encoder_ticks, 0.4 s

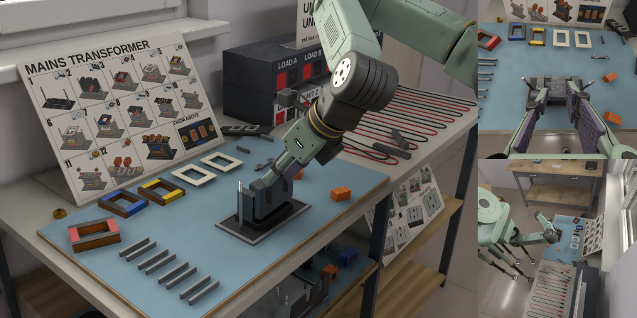R joints 11 110 -91 139 -101 103 132, 534 240 120, 59 -14 -80, -13 -99 7, 31. Torso joints 581. Base. Camera 168 894 512, 51 -74 -44, -83 -56 0
2174,3304,1017,3624,899,3219,3555,31,581,0,0,2048

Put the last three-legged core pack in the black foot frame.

2173,3296,986,3631,867,3211,3568,0,581,0,0,2048
